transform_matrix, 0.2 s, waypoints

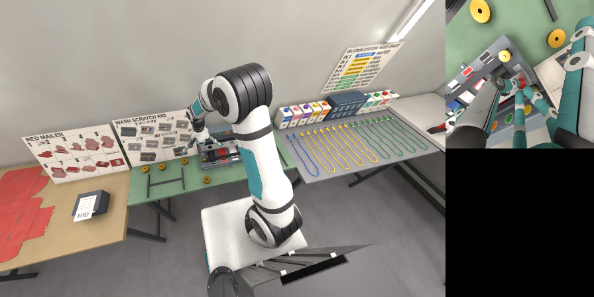R 551 159 129, 0 0 -100, 100 -1 0, 11, tips 0 -14 146, 113 -36 129, 9 11 146, -8 11 147, -111 -36 131. Base. Head -14 54. Camera 13 170 837, 56 -15 -81, -25 -97 0
matrix: 0.014 1.000 0.000 0.551 1.000 -0.014 0.004 0.159 0.004 0.000 -1.000 0.129; gripper: 0.011; thumb: 0.000 -0.014 0.146; index: 0.113 -0.036 0.129; middle: 0.009 0.011 0.146; ring: -0.008 0.011 0.147; little: -0.111 -0.036 0.131
base: 0.000 0.000 0.000
head: -0.250 0.950

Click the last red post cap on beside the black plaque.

gripper: 0.003; thumb: 0.000 -0.010 0.146; index: 0.113 -0.037 0.130; middle: 0.006 0.007 0.146; ring: -0.005 0.007 0.147; little: -0.113 -0.036 0.129
base: 0.000 0.000 -0.001
